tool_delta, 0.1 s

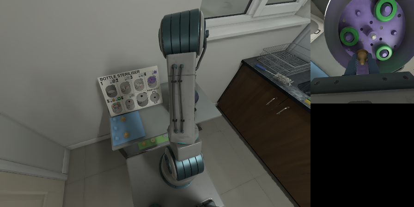R 166 618 503, 0 100 0, 98 0 -19, 23. Base. Head -18 52. Camera 781, 0 79 61, 100 0 0

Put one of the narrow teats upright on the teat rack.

R500500518500500501488 B500500500 E500500
